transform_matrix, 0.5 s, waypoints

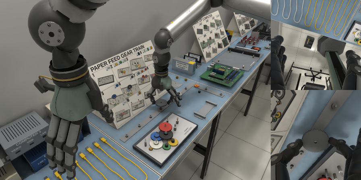R 526 -178 852, -2 0 -100, -91 -40 2, 52, tips 0 -37 145, 23 91 138, 0 33 146, -23 82 143. L 474 341 1120, 0 0 -100, 0 -100 0, 126, tips 0 76 145, 23 -74 147, 0 -74 147, -23 -74 147. Base. Camera 233 533 1426, 44 -71 -55, -87 -49 -5
right matrix: 0.404 -0.914 -0.021 0.526 -0.915 -0.404 -0.002 -0.178 -0.006 0.020 -1.000 0.852; gripper: 0.052; thumb: 0.000 -0.037 0.145; index: 0.023 0.091 0.138; middle: 0.000 0.033 0.146; ring: -0.023 0.082 0.143
left matrix: 1.000 0.000 -0.002 0.474 0.000 -1.000 -0.001 0.341 -0.002 0.001 -1.000 1.120; gripper: 0.126; thumb: 0.000 0.076 0.145; index: 0.023 -0.074 0.147; middle: 0.000 -0.074 0.147; ring: -0.023 -0.074 0.147
base: 0.000 0.000 0.000

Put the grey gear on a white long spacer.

right matrix: 0.267 -0.963 -0.020 0.508 -0.964 -0.268 0.000 -0.163 -0.006 0.019 -1.000 0.885; gripper: 0.038; thumb: 0.000 -0.031 0.144; index: 0.023 0.091 0.139; middle: 0.000 0.024 0.145
